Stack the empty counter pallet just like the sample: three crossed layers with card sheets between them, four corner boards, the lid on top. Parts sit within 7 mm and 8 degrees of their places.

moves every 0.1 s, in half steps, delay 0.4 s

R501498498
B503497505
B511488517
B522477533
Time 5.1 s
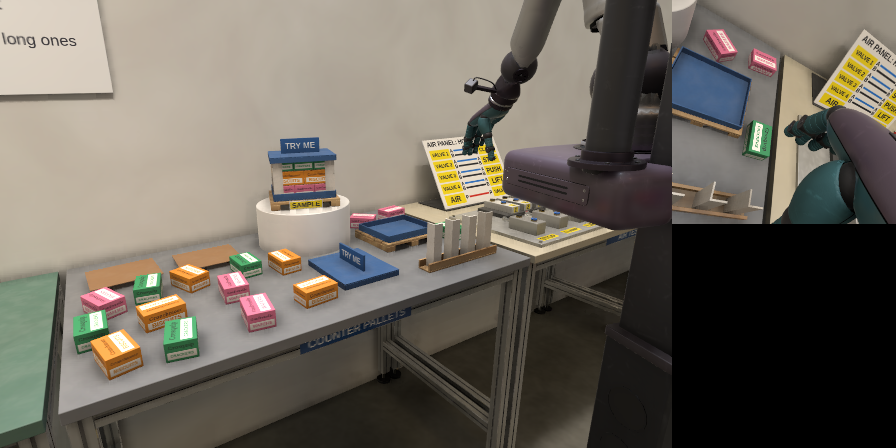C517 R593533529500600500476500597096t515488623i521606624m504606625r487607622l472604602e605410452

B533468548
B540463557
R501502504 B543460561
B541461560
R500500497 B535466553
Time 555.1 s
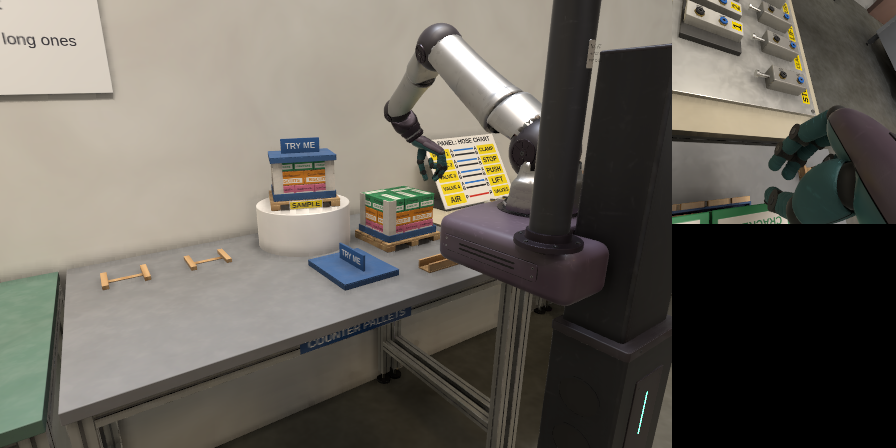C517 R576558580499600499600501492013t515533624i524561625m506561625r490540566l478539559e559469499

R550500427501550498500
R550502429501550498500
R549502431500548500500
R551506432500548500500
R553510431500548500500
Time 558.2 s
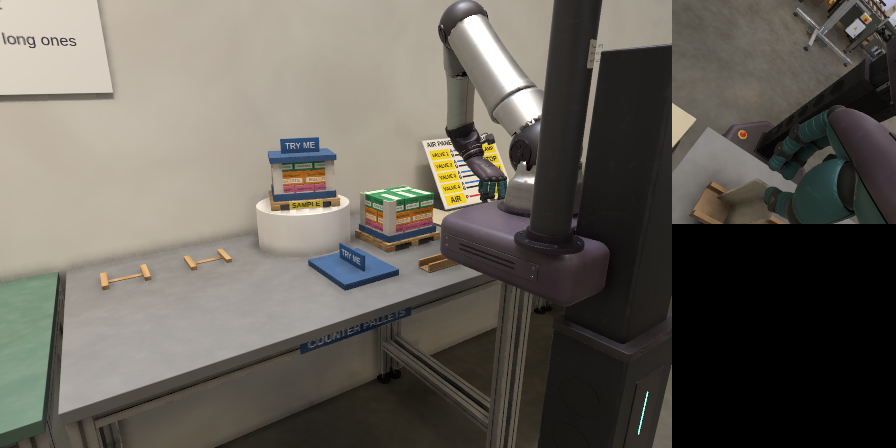C517 R607570536500600500552500414013t515533624i524561625m506561625r490540566l478539559e570460496

R498514499502502501500t500497500
R500516500
R501516498
R503516499
R501516498
R501514498
R501510498
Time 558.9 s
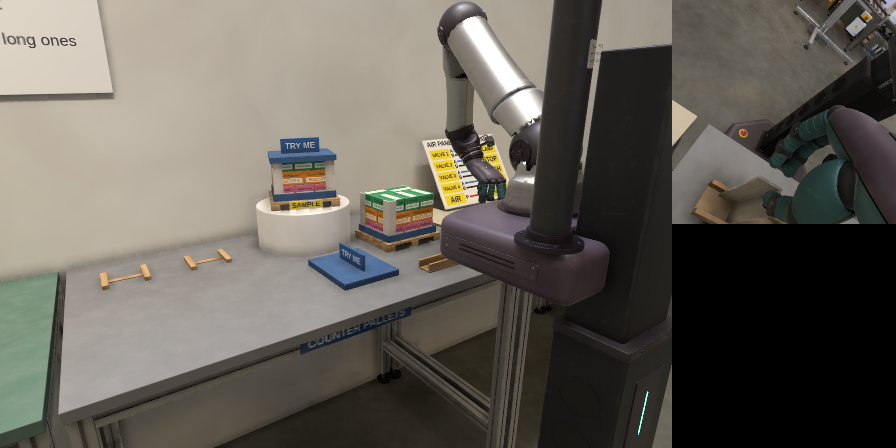C517 R606573537500600500551500414020t515529624i524564625m506564625r490540566l478539559e569462497

hold
hold
hold
hold
R501496498t500506500i500496500m500495500
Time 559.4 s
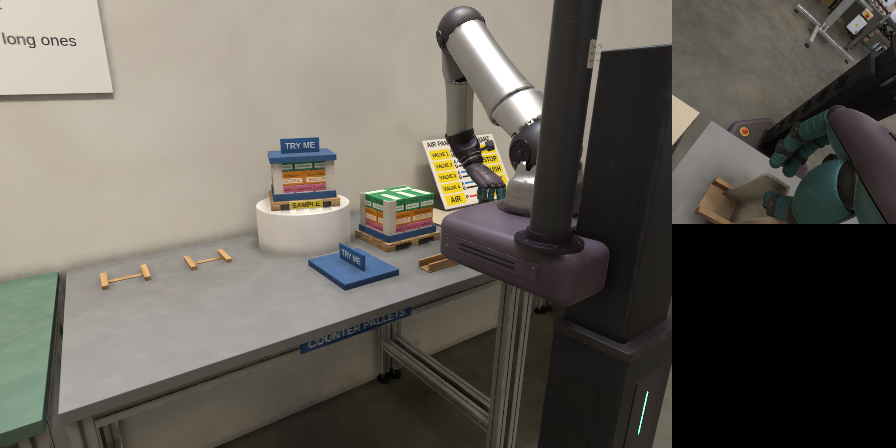C517 R606575537500600500551500414020t515529624i524564625m506564625r490540566l478539559e569463499

hold
R501494498i500496500m500495500
Rt500505500i500496500m500495500
Rt500504500i500496500m500495500
Rt500504500i500496500m500495500
Rt500505500i500496500m500495500
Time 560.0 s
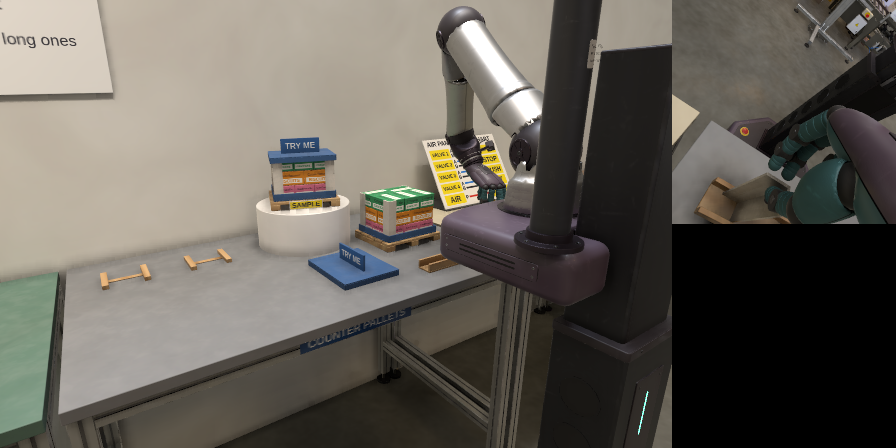C517 R606575537500600500551500414010t515535624i524560625m506559625r490540566l478539559e569463498

Rt500505500i500495500m500496500
R501500498t500502499i500498500m500499499
Rt500506498i499498499m500497498
Rt501511496i498497498m500495497r500500497l501500498
Rt501513495i498496498m499494497
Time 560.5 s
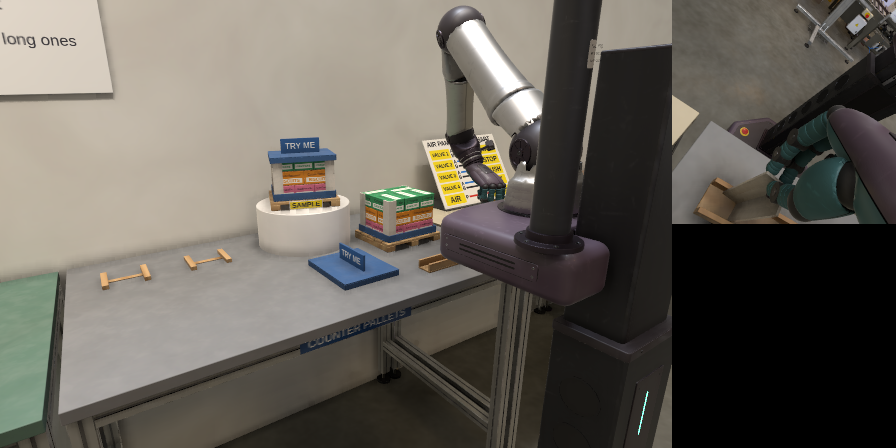C517 R606575536500600500551500414000t515539625i524555626m506553626r490540566l478539559e569463498

Rm499494497r500500497l501501497
Rt501512496i499494498r500500497
R501496498r500500497l500500498
R501492498r500500497l500500498
R501484498
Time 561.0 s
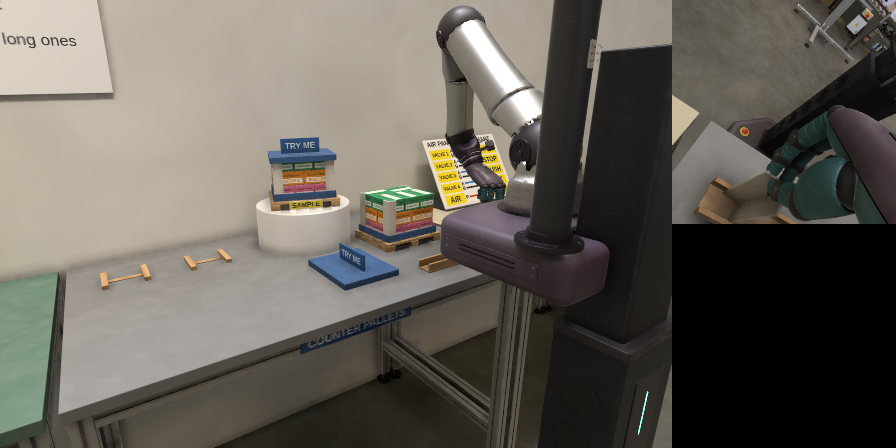C517 R606575536500600500551500414000t515540624i523555625m506553625r490540563l479539557e569463498

R502478501i499495498r500501497l500501498
R502470501
R502466501500496500500
R499462502500488500500r499501498l500501498
R496464505500476500500
